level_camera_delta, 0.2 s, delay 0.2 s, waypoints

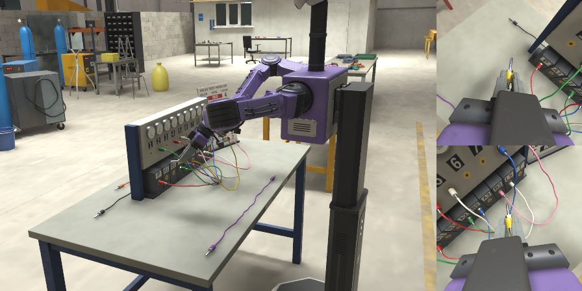R 7 512 1796, -34 77 54, 84 0 54, 15. L -147 514 1455, -64 76 -10, -14 1 99, 15. Base. Camera 729, -1 30 95, 100 2 0

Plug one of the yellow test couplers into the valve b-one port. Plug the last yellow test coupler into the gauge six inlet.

R469488518500479500486 L500488574501521500486 B500500500
